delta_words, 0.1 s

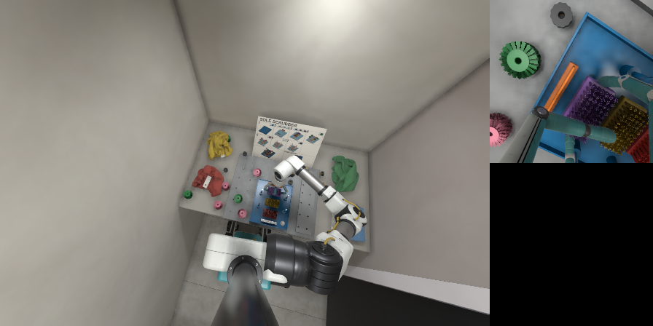R 186 1197 355, 0 100 0, -22 0 -98, 92, tips 0 53 154, 46 25 200, -47 24 199. Base. Camera 2031, 0 92 40, 100 0 0

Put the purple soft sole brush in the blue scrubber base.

R left 1 down 3 away 1 close 15t500500500i475494497m526495497 B500500500
